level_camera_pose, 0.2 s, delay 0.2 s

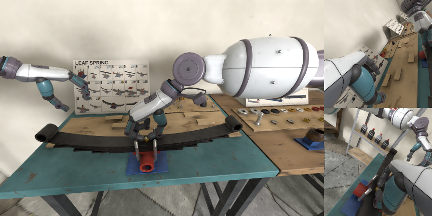R -54 301 302, -7 100 -2, -99 -7 -15, 2, tips 23 41 133, 27 74 136, 9 54 81. L -335 225 427, 19 97 18, -69 26 -68, 57, tips 21 -19 153, 30 -97 155, 6 -96 155. Base. Head -4 31. Camera 396, 0 52 86, 100 0 0
R486575326493600498401493485002t500500500i500500500m500500500 L416556357519597518431526432057t500500500i500500500m500500500 B500500500 E500500

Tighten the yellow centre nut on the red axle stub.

R487575326493600501401493516000t504516492i503484491m500502498 L416557357519597518431526432057
